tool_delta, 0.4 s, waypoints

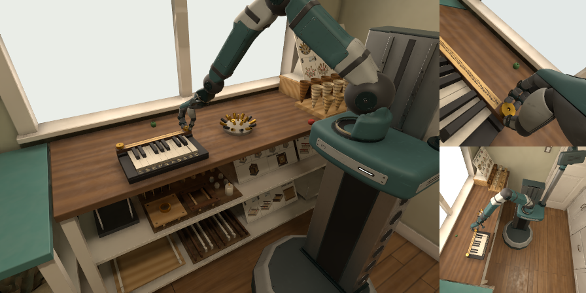R -137 504 946, -12 99 -12, -71 0 71, 16, tips 9 32 122, 23 63 125, 5 62 123. Base. Camera 574, 0 54 84, 100 0 0

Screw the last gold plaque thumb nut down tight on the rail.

R502500500499507509484t517534483i498484494m500485493 B500500500
